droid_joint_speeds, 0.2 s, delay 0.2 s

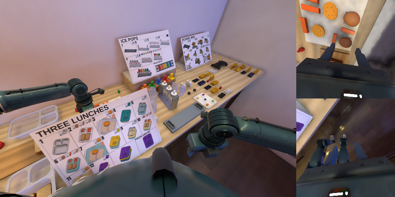R joints 53 51 -73 136 65 -97 70, 289 -167 123, 0 0 -100, 18 -98 0, 50. L joints 74 63 -93 100 79 -74 -12, 438 334 83, 0 0 -100, -77 -64 0, 64. Torso joints 448. Base. Head 6 45. Camera 111 8 579, 71 7 -70, 10 -100 0

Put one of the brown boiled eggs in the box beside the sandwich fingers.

[0.00, 0.00, 0.00, 0.00, 0.00, 0.00, 0.00, 0.54, -0.21, -0.10, -0.05, -0.19, -0.10, 0.22, -0.07, 0.42, 0.001, 0.000, 0.000, 0.00, 0.00, 0.00]
